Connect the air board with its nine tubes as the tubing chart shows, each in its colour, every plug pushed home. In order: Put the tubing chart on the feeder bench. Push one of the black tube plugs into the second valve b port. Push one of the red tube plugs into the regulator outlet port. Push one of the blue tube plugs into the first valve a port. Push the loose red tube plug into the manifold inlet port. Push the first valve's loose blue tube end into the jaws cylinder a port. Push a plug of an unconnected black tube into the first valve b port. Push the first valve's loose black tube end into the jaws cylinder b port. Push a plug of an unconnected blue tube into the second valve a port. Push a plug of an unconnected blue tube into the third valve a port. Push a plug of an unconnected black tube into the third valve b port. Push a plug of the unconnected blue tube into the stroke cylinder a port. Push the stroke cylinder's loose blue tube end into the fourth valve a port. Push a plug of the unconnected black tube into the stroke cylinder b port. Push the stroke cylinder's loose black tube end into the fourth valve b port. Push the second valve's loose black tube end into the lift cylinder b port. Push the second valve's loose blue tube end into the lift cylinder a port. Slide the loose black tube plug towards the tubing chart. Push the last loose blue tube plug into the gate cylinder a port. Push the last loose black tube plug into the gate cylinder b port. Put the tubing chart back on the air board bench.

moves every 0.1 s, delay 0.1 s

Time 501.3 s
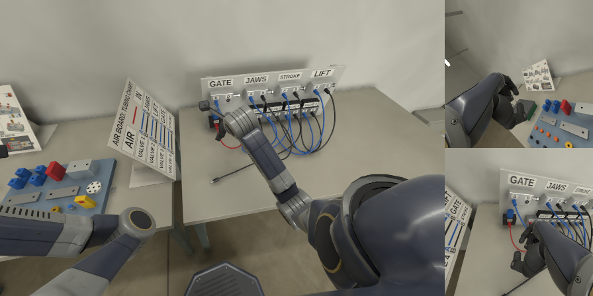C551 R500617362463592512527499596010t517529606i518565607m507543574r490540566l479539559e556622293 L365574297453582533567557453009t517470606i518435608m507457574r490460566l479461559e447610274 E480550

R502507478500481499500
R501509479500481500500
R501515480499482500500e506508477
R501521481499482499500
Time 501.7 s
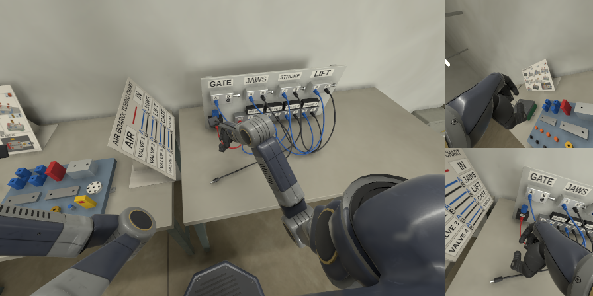C551 R500620354462592502502499600010t517529606i518565607m507543574r490540566l479539559e559626283 L365574297453582533567557453009t517470606i518435608m507457574r490460566l479461559e447610274 E480550

R502529483500481499500
R502537486500481500500
R502544488499481500500
R502547490500482499500
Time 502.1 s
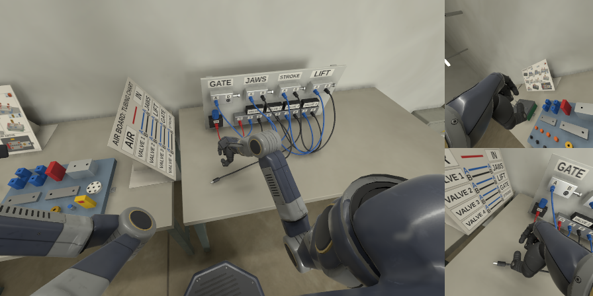C551 R501635345464593489470500595010t517529606i518565607m507543574r490540566l479539559e558630269 L365574297453582533567557453009t517470606i518435608m507457574r490460566l479461559e447610274 E480550

R501540492500485499500
R501530494500489500500
R501516496
hold
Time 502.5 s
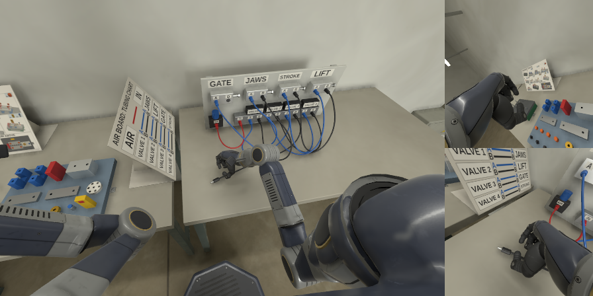C551 R501652342467593481451500587010t517529606i518565607m507543574r490540566l479539559e554631261 L365574297453582533567557453009t517470606i518435608m507457574r490460566l479461559e447610274 E480550

R501499499500500499500
hold
hold
R495512497501499500500t500498500i500502500
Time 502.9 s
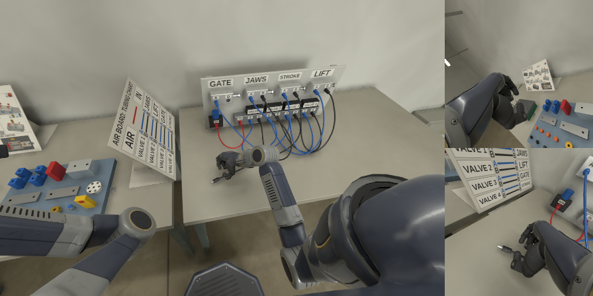C551 R502652342468593481451501587010t517529606i518565607m507543574r490540566l479539559e554631261 L365574297453582533567557453009t517470606i518435608m507457574r490460566l479461559e447610274 E480550

R490523495
R490523494500499501500
R493518495
R495515495
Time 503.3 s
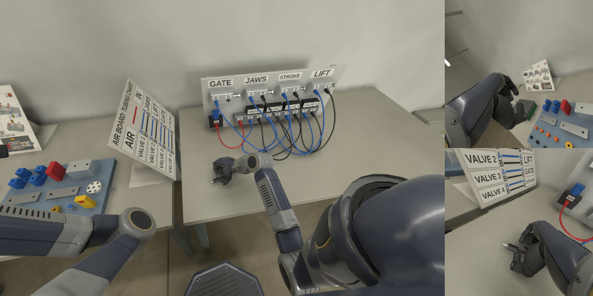C551 R498661340468593481449500586013t517527606i518566607m507543574r490540566l479539559e552632257 L365574297453582533567557453009t517470606i518435608m507457574r490460566l479461559e447610274 E480550

R496512496
R498506498
hold
hold
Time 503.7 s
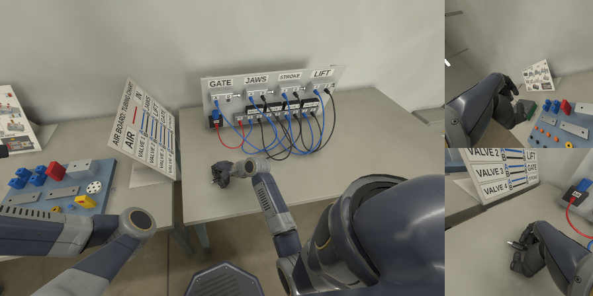C551 R496665340467593481450500586012t517527606i518566607m507543574r490540566l479539559e550632255 L365574297453582533567557453009t517470606i518435608m507457574r490460566l479461559e447610274 E480550

Rt500505500i500495500
hold
hold
Ri501495500
hold
